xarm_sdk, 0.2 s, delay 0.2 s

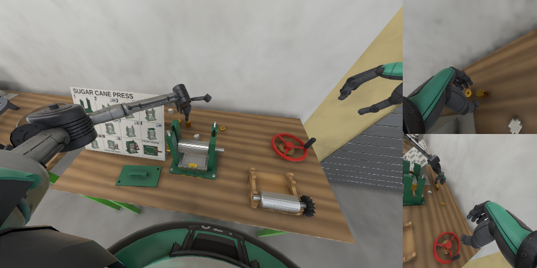R 461 -344 345, 12 21 -97, 71 67 23, 42, tips 15 18 125, 21 75 125, 4 76 125, -13 77 122, -28 78 109. L 601 185 88, -2 6 -100, -96 -27 1, 42, tips 15 -19 124, 21 -75 125, 4 -75 125, -12 -76 122, -28 -78 109. Base. Head 10 48. Camera 94 13 574, 63 12 -77, 17 -98 -1
right.set_servo_cartesian([461.4, -344.2, 344.9, 166.5, -4.1, 134.4])
right.set_gripper_position(374)
right.move_thumb(15.2, 18.2, 124.6)
right.move_index(21.2, 75.3, 125.3)
right.move_middle(4.3, 75.7, 125.2)
right.move_ring(-12.8, 76.5, 121.7)
right.move_little(-27.6, 78.2, 109.1)
left.set_servo_cartesian([601.4, 185.1, 88.2, 179.7, 3.6, -74.4])
left.set_gripper_position(371)
left.move_thumb(15.1, -18.5, 124.2)
left.move_index(21.3, -75.4, 125.4)
left.move_middle(4.2, -75.4, 125.2)
left.move_ring(-12.3, -76.1, 121.5)
left.move_little(-27.8, -77.9, 109.2)
base.move(0.0, 0.0, 0.0)
head.move(10.0, 48.1)

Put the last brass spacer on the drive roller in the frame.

right.set_servo_cartesian([461.2, -344.2, 345.1, 166.5, -4.1, 134.4])
right.set_gripper_position(377)
right.move_thumb(15.1, 18.4, 124.6)
right.move_index(20.6, 75.2, 125.3)
right.move_middle(4.2, 76.0, 125.2)
right.move_ring(-12.8, 76.3, 121.7)
right.move_little(-27.6, 78.5, 109.1)
left.set_servo_cartesian([603.7, 186.6, 49.9, 179.7, 3.6, -76.3])
left.set_gripper_position(368)
left.move_thumb(15.3, -18.7, 124.4)
left.move_index(21.2, -74.6, 125.6)
left.move_middle(4.2, -75.2, 125.3)
left.move_ring(-12.3, -76.0, 121.5)
left.move_little(-27.8, -77.9, 109.6)
base.move(0.1, -0.1, 0.0)
